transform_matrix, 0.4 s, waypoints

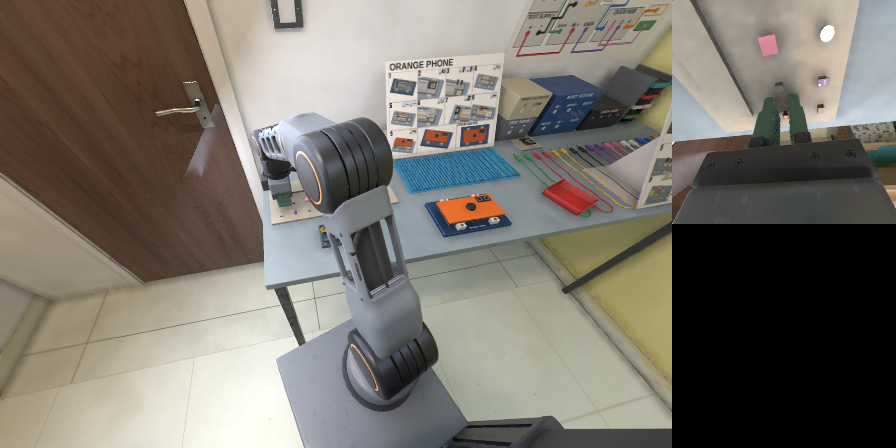R 537 28 29, 0 0 -100, -97 24 0, 15. Base. Head -27 51. Camera 8 131 545, 56 -29 -77, -46 -89 0
matrix: -0.239 -0.971 0.000 0.537 -0.971 0.239 -0.002 0.028 0.002 0.000 -1.000 0.029; gripper: 0.015
base: 0.000 0.000 0.000
head: -0.478 0.882

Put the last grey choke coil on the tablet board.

matrix: -0.238 -0.971 -0.001 0.537 -0.971 0.238 -0.003 0.028 0.003 0.000 -1.000 0.028; gripper: 0.007
head: -0.476 0.880
